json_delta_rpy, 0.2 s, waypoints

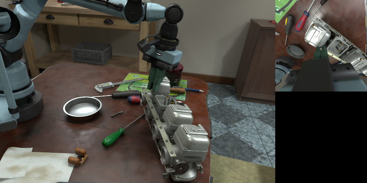R 368 -287 137, -16 9 -98, 39 -91 -14, 6. Camera 26 -741 424, 47 74 -48, 85 -52 3

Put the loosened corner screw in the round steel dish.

{"arm": {"position": {"x": 1.5, "y": -1.8, "z": 12.6}, "rotation": {"roll": 0.5, "pitch": -0.7, "yaw": 0.4}, "grip": 0.04}}
